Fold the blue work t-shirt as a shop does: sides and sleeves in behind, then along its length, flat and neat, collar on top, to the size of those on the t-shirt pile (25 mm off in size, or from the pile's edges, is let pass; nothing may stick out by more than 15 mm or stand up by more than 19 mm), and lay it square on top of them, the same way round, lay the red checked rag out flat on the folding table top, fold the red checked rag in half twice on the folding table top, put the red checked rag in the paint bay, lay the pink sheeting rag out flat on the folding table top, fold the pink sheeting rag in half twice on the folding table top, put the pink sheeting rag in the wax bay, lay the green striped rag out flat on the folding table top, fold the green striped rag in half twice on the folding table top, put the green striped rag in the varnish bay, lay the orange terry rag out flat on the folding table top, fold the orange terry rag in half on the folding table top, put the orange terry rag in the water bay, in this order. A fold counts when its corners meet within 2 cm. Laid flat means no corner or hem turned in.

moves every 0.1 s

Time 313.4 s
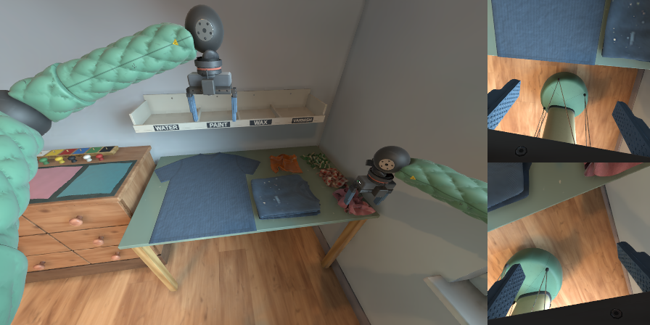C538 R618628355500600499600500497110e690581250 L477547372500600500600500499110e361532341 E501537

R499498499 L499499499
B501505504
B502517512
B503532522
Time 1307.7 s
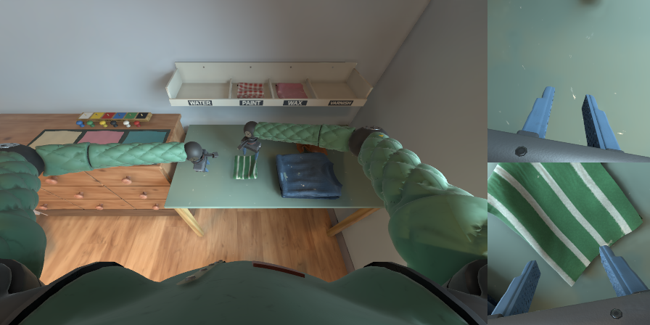C553 R510694416501600500414501551072e609596349 L448684386510595530491531405037e339584315 E500552

R489504499500484500500 L490498472509500500500e486503480
R490504500500484500505 L490498471509500500500e486501480
R490504500501484500500 L491499469509500500500
R490506500501484501500 L492500467508500500504
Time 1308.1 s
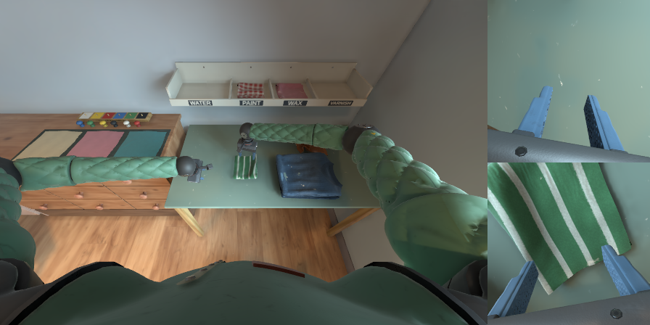C553 R505697416501600500404501528077e604596351 L443684374510590543491544411039e331585304 E500552

R490507500500484501500 L492499466508500500500
R490506500500484500503 L492499466509500500500
R493505500500488500500 L494500473507500500500
R496504500500491500500 L497500479505500500500
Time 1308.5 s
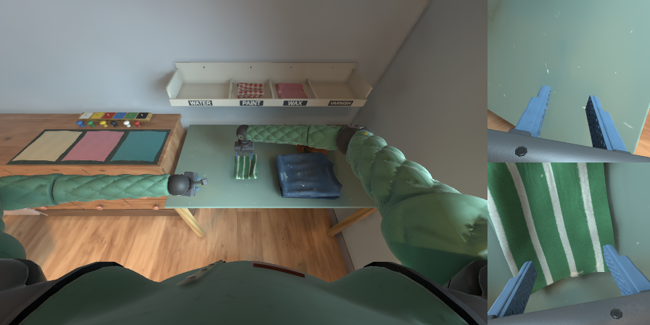C553 R501700417500600500400500506080e600597353 L440684360510584553491554416043e325588293 E500552

R499502500500495500500 L500499490
L501499496501500501500
hold
hold
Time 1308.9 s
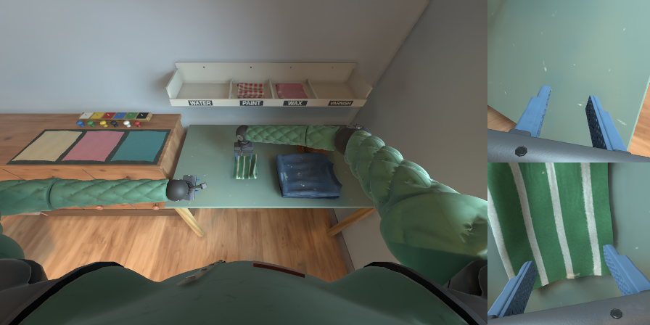C553 R501701417500600500400500501080e599598353 L440684358510583555490556418043e325588291 E500552

hold
hold
R501497498
L501498498
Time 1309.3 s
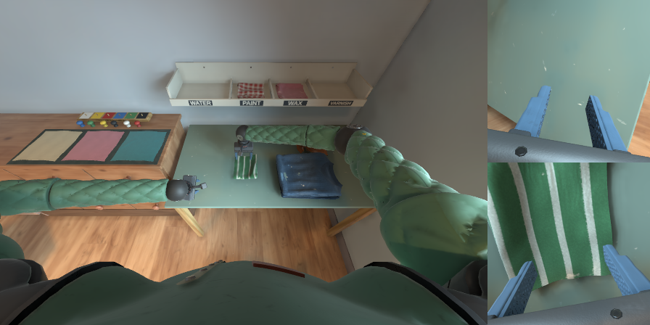C553 R501701417500600500400500501080e599598353 L439684358510583555490556418043e325588291 E500552

hold
hold
hold
R501502499
R502507499
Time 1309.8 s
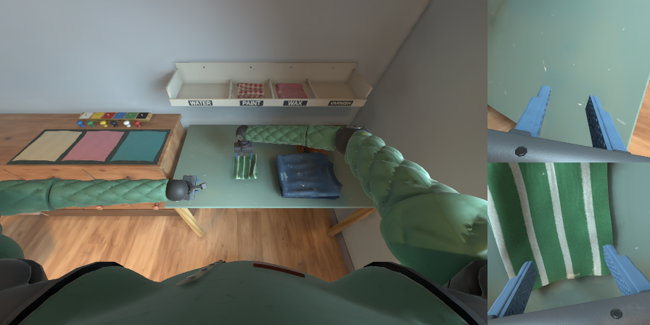C553 R501701417500600500400500501080e599598353 L439684358510583555490556418043e325588291 E500552

R502511498
R501512498
R501510499
R501507500e489504501
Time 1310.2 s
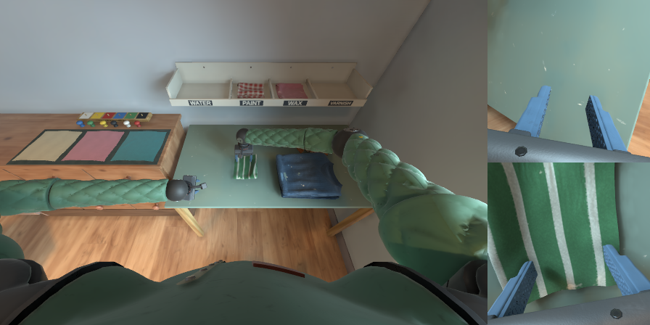C553 R501706417500600500400500501080e597601352 L439684358510583555490556418043e325588291 E500552

R502506499
R502504499
R501503499
R501503499
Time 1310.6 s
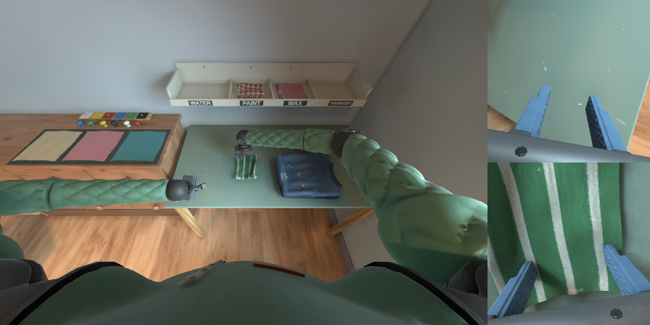C553 R501709417500600500400500501080e597601352 L439684358510583555490556418043e325588291 E500552

hold
R501503499 L501499500
hold
hold
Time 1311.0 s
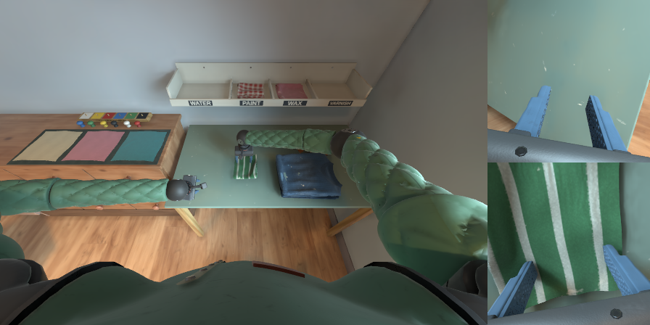C552 R501709417500600500400500501080e596602352 L439684358510583555490556418043e325588291 E500552

hold
R501503497500502499500
R502503496500504499500
R502503494500507499500
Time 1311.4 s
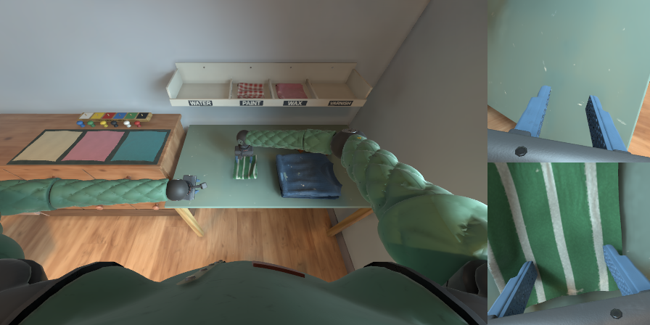C552 R501709417500600500400500505080e597602352 L439684358510583555490556418043e325588291 E500552

R502503492500508499500
R502503490500509499500
R503503489500509500500
R503502489500509499500
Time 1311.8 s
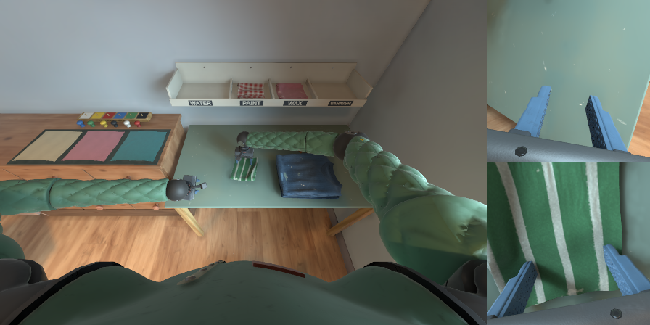C553 R502709414500600501402499518080e599603351 L440684358510583555490556418043e325588291 E500552

R503502490499509499500
R502502491499509499500
R502502491499509499500
R502502491499509499500
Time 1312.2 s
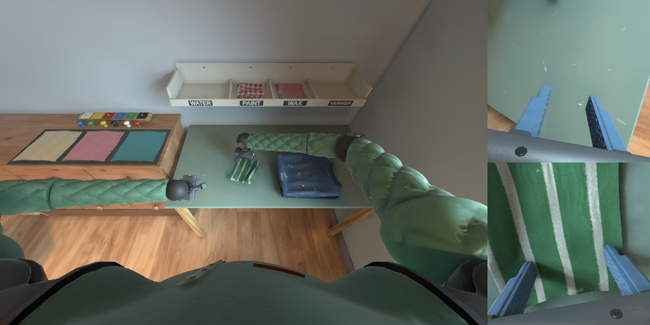C553 R501709411500600501405500532080e601604350 L439684358510583555490556418043e325588291 E500552

R503502490500508499500
R503502490500508500500
R503502491499509500500e497504499
R502503491499509499500
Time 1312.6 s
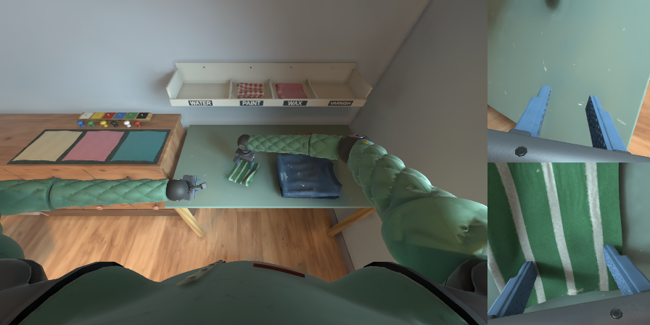C552 R502709408500600501410499544080e603605349 L439684358510583555490556418043e325588291 E500552

R502503490499509499500
R502502491499507499500
R502502493499505499500
hold
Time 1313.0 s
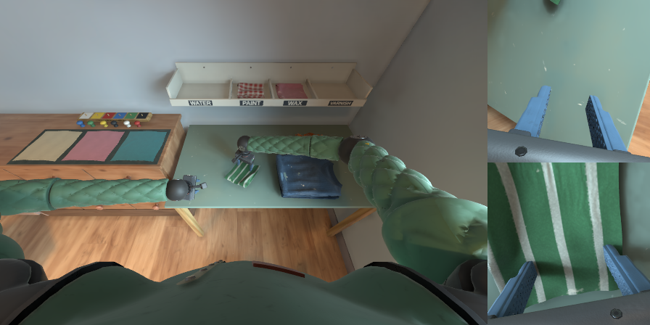C552 R502709406500600501414500552080e604605348 L439684358510583555490556418043e325588291 E500552

hold
hold
R502503495500503500500
R502503493500506500500
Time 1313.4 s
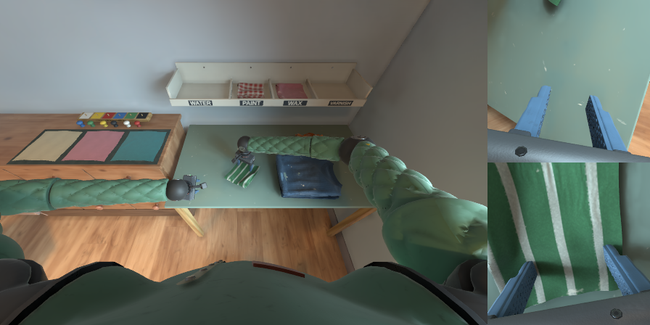C553 R502709405500600501416499554080e605606347 L439684358510583555490556418043e325588291 E500552

R503503490499508499500
R503503489499510499500
R503503488499512499500
R503503487499512500500
